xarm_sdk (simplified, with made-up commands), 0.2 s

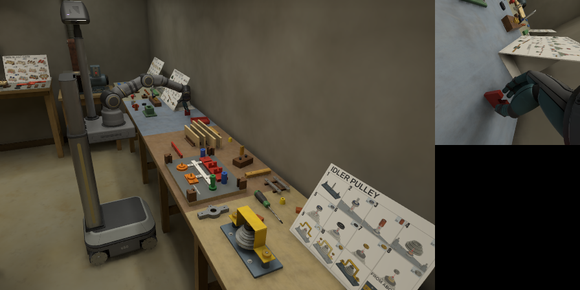R 632 205 45, 26 -1 -97, 3 100 0, 27, tips 13 20 104, 18 59 105, 3 58 105. Base. Camera -89 -1881 765, 39 82 -42, 91 -42 2
arm.set_servo_cartesian([632.4, 204.8, 45.2, -179.8, 15.1, 178.2])
arm.set_gripper_position(280)
arm.move_thumb(12.8, 19.6, 104.5)
arm.move_index(17.8, 59.2, 105.2)
arm.move_middle(2.9, 58.4, 105.2)
base.move(0.0, 0.0, 0.0)

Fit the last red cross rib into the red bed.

arm.set_servo_cartesian([632.6, 205.6, 29.5, -179.8, 15.2, 178.2])
arm.set_gripper_position(281)
arm.move_thumb(12.6, 20.0, 104.4)
arm.move_index(17.8, 58.6, 105.2)
arm.move_middle(2.9, 58.5, 105.3)
base.move(0.0, 0.2, 0.0)
